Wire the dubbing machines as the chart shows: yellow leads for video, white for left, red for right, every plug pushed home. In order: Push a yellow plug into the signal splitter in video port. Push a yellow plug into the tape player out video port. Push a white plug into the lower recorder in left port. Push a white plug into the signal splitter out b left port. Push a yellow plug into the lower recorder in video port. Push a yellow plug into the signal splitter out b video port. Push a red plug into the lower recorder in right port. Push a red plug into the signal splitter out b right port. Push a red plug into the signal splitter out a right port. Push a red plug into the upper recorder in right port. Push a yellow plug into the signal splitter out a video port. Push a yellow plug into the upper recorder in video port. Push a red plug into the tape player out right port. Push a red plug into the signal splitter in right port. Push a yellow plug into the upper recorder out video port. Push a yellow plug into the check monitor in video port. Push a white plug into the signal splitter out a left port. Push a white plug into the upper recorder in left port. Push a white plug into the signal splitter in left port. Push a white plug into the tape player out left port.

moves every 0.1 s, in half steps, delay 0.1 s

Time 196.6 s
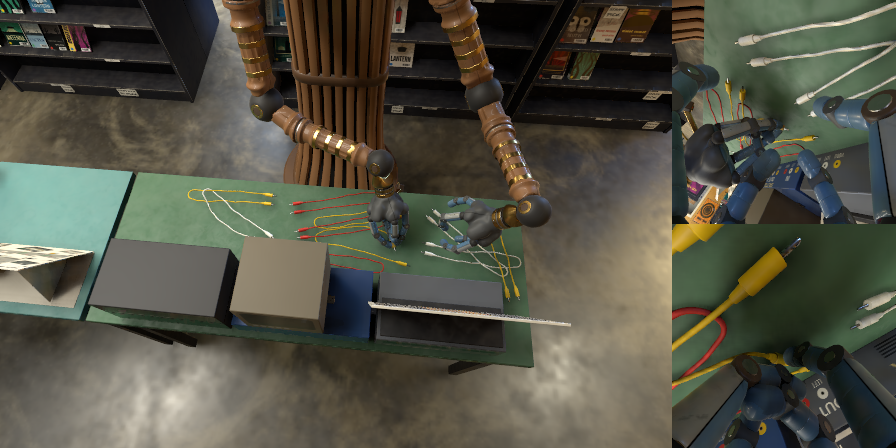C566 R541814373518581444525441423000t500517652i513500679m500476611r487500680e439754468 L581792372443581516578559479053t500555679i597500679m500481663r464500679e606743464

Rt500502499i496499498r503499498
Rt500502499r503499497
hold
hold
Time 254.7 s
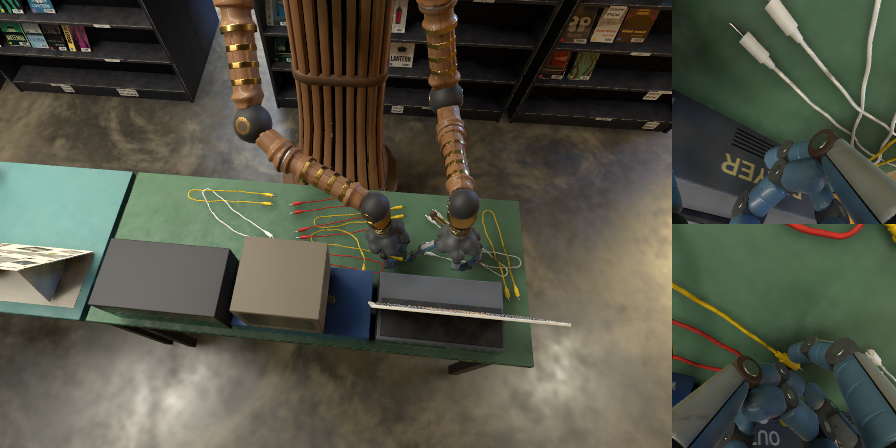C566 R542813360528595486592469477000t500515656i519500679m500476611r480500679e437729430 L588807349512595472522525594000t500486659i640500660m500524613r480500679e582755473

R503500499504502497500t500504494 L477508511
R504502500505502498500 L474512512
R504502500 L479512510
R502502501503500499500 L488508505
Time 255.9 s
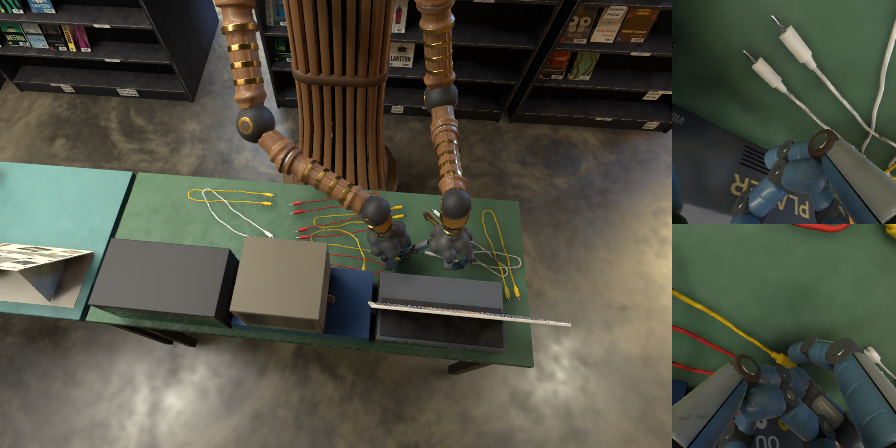C566 R543814360529595489592469475000t500516655i519500679m500476611r480500679e440728429 L583811351511595472521525594000t500486659i640500661m500524613r480500679e578757475

Rt500504495 Li496503502
Li497501502
Rt500504494 L502500501i499498500
Li502496499
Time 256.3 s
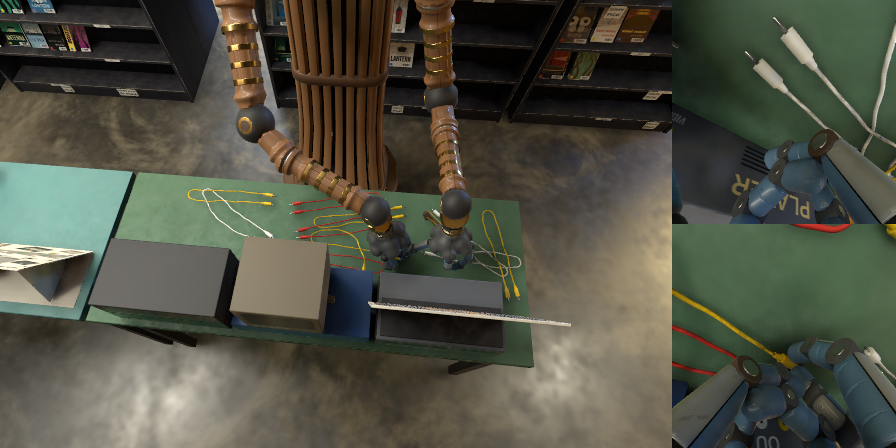C566 R543814360529595489592469475000t500516654i519500679m500476611r480500679e439728429 L583811351510596472521525594000t500486659i638502662m500524613r480500679e578757475

L504500500i504495498
L504500500i505496497
Rt500502498 Li504499498
Rt500502499 L499498502i501503500
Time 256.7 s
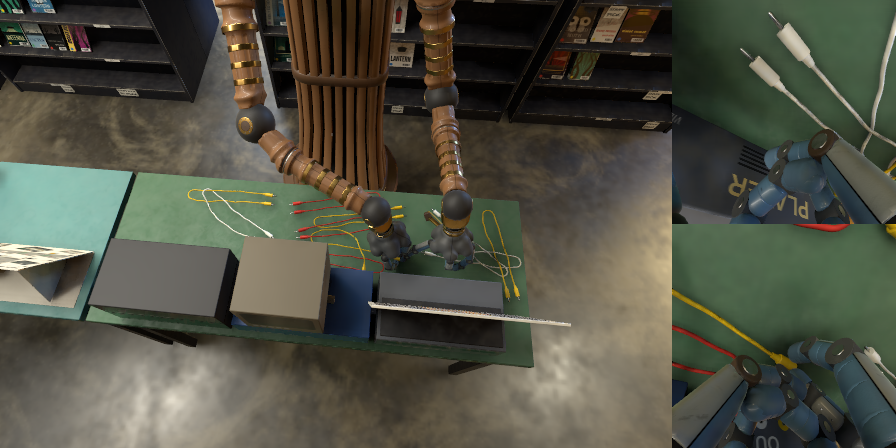C566 R543814360529595489592469475000t500517652i519500679m500476611r480500679e440728429 L584811351511595472521525594000t500486659i642497659m500524613r480500679e579756474

L499498502i496507502
Rt500502499 Li497509501
Rt500502500 Li496509502
Li495505503
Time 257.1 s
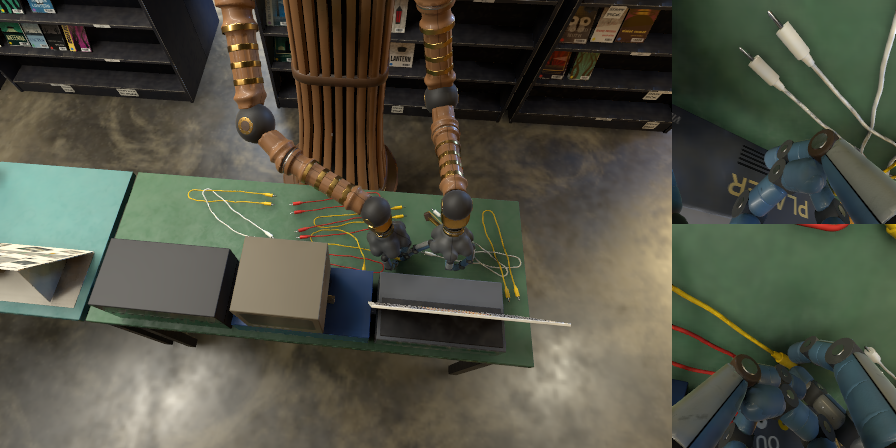C566 R543814360529595489592469475000t500517653i519500679m500476611r480500679e440728429 L584811351511595472521525594000t500486659i641502660m500524613r480500679e579756475

Rt500502500 Li495499503
Rt500503498 Li495492503
Rt500504495 Li497490502
Li499490500
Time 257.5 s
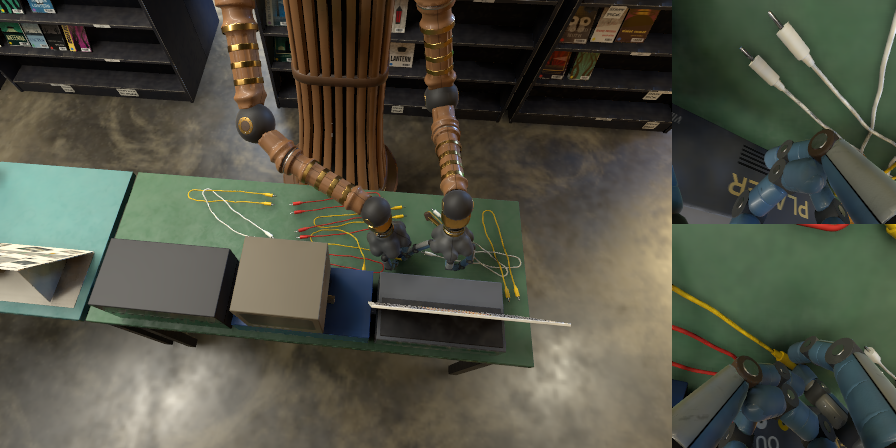C566 R543814360529595489592469475000t500515656i519500679m500476611r480500679e440728429 L584811351510596472521525594000t500486659i638503661m500524613r480500679e579756474

Rt500504494 Li502492499
Rt500503496 Li504498498
Li505505497
Li503510498
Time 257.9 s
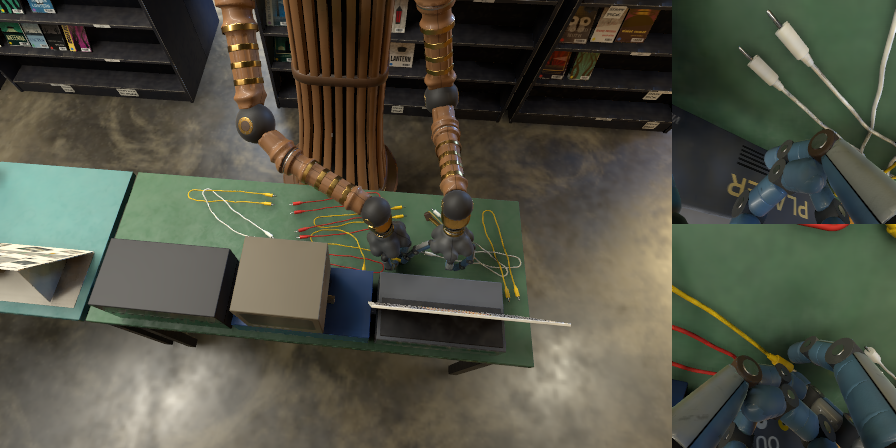C566 R543814360529595489592469475000t500517652i519500679m500476611r480500679e440728429 L584811351511595472522525594000t500486659i640492660m500524613r480500679e579756474

Li500510500
Rt500502499 Li497510501
Li495507503
Rt500502499 Li495501503
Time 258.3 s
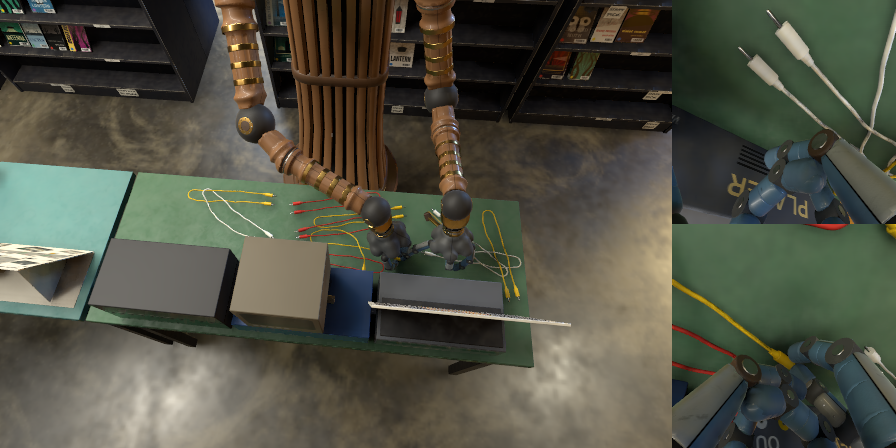C566 R543814360529595489592469475000t500517652i519500679m500476611r480500679e440728429 L584811351511595472522525594000t500486659i642504659m500524613r480500679e578756475

Rt500502499 Li495493503
Rt500502500 Li496490503
Rt500502500 Li498490501
Rt500503498 Li501491499
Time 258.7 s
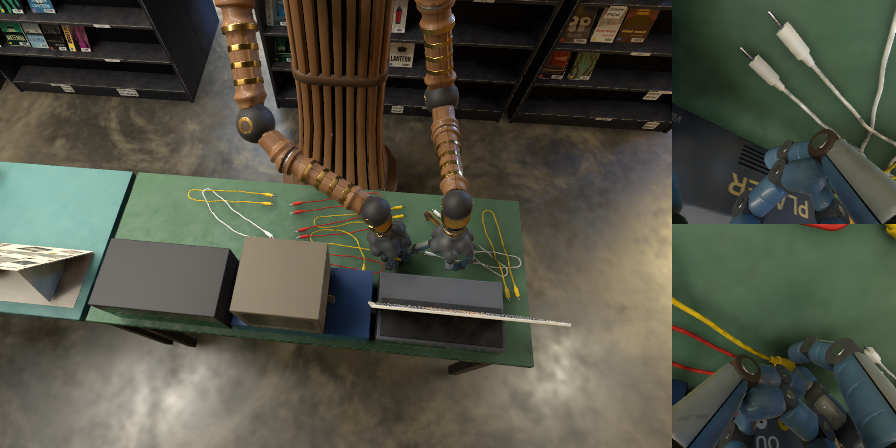C566 R543814360529595489592469475000t500516655i519500679m500476611r480500679e440728429 L584811351511595472522525594000t500486659i638500662m500524613r480500679e579756474

Rt500504495 Li503500498
Li503505498
Rt500504494 Li502506499
hold
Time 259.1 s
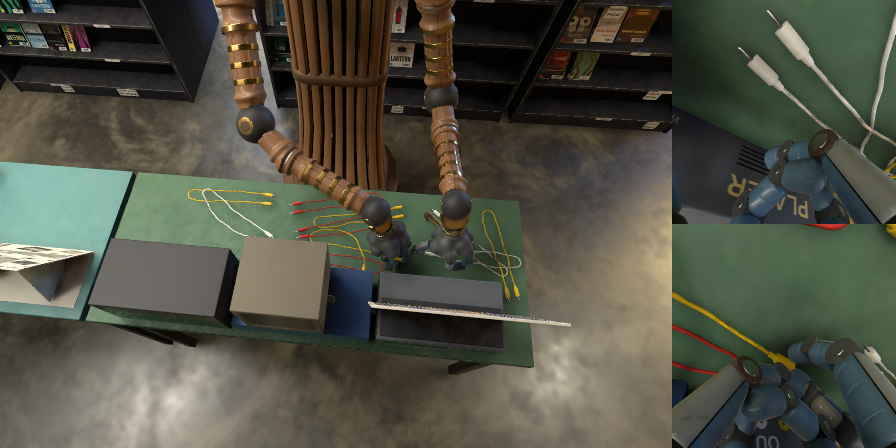C566 R543814360529595489592469475000t500516654i519500679m500476611r480500679e440728429 L584811351512595472522525594000t500486659i639497661m500524613r480500679e578756475

Li502503499
Li502503499
Rt500502498 Li502503499
Rt500502499 Li501501499
